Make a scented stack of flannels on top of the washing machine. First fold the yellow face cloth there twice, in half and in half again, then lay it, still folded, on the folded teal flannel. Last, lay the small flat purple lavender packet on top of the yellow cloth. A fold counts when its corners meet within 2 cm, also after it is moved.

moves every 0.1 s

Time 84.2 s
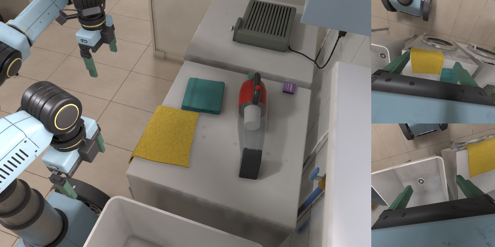C553 R449644329501600500533500595110e401602272 L442647420499600500533500594110e409618482

hold
R506505503503506501500 L505505498500504500500
R514513508508516502500 L512514496500510500500
R524522512513526503500 L520523493500516500500
R531527516516534504500 L526528490500522500500
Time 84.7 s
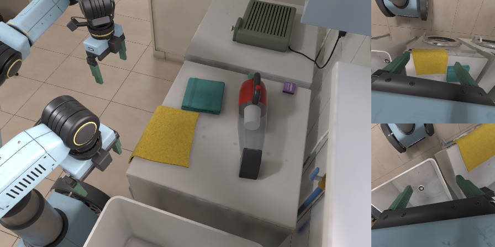C553 R457651333499599515559489580110e403607272 L448654418499600500550500587110e411618480

R534530518518538504500 L528531489500525500500
R535531518519539504497 L528533490500525499500
R536531518520540504500 L529533489500525499500e518503489
R536531519519540504479 L529532489500524499490e520506487
R536531519519539504500 L529533489500524499500e520501484
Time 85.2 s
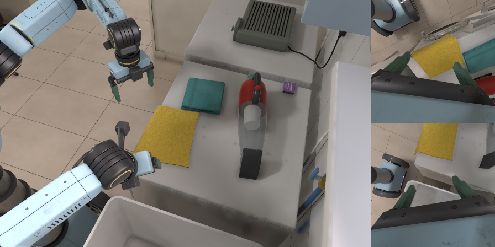C553 R476668343514588545597479512088e408623273 L464673412499600501584500554101e421618474

R535531519519539504476 L529533489500525499483e520500483
R535530518519540504500 L529532489500525499500e520501482
R536531519519540504476 L529532489499525500491
R536531520519540503500 L529533489499525500500
R535530519519539503491e506510525 L528533490500525499500
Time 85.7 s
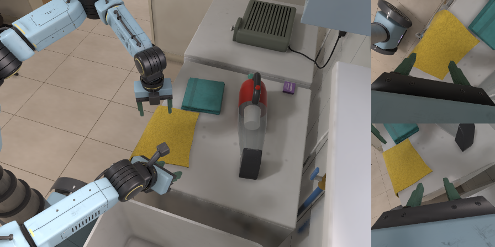C553 R496686353546572552577496437046e411635279 L480691406499600500600501509082e432619463

R528529515516531503500 L523535492500520499500
R517527509510520502500 L515537494500512499500e513520488
R508524504504510500500 L508535497500505499500e508519493
R503518502501503499500 L503528499
R500511501 L501517500
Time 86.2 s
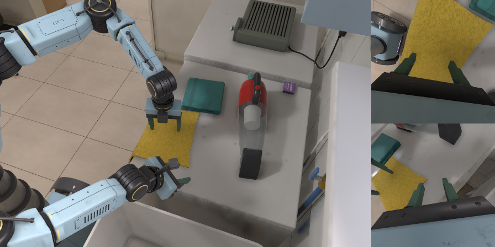C553 R503698356557567547558507419046e412641288 L485708404500600500600500493082e439627456

L500507500
R500500500
hold
hold
L500504500
R500500500 L500510500500501500500
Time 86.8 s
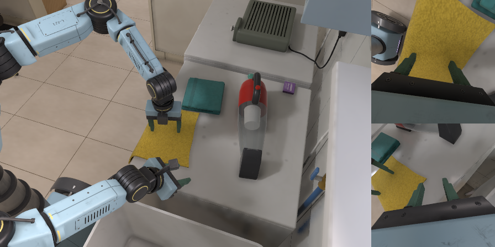C553 R503699356558567547559507419046e412641289 L485710404500600500600500493082e439628456

L500513500
L500511500500500500500
L500508500
L500506500
L502505494500501500497
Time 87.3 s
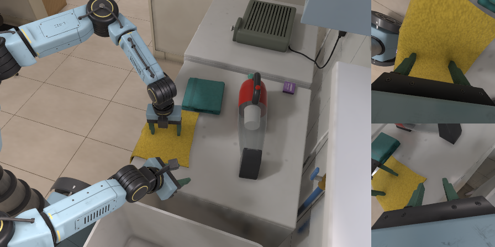C553 R503699356558567547559507419046e412641289 L485715404500600500600500493082e440630455

L504503485500503500500
L506503478500505500500
L506502475500505500500
L506502475500505499500
L506502476499505499500
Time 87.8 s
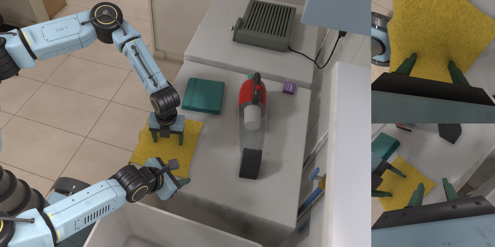C553 R503699356558567547559507419046e412641289 L488715393500600501599500485079e445630446

L506502477499505500500
L505502480500504500500
L503502486500503500500
hold
hold
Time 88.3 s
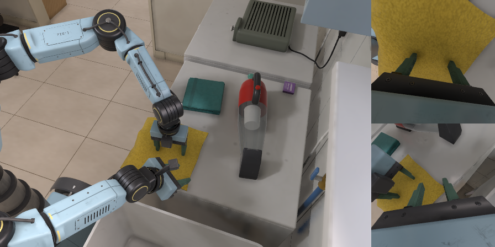C553 R503699356558567547559507419046e412641289 L490715385500600500598501478079e448631439

L500502499
hold
hold
L500489500
R500501500 L503477501
